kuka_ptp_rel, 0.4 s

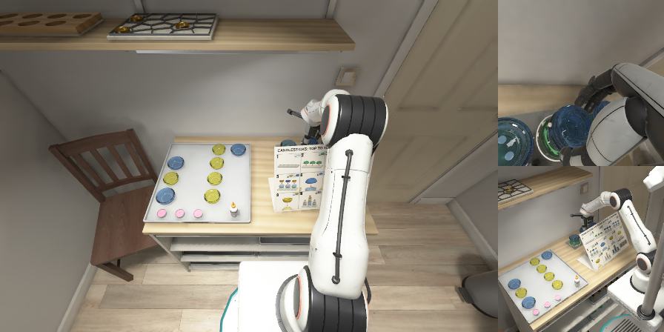R joints 9 44 84 -54 30 61, 792 -173 102, 1 -1 -100, 76 -65 1, 75, tips 22 16 176, 34 113 178, 9 112 178, -15 61 79, -31 60 72. Torso joints 586. Base. Head 0 50. Camera 19 156 828, 64 0 -77, 0 -100 0

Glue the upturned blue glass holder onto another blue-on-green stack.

PTP_REL {A1 -0.15, A2 0.38, A3 -0.21, A4 -0.31, A5 -0.04, A6 0.47}
GRIP(60.4)
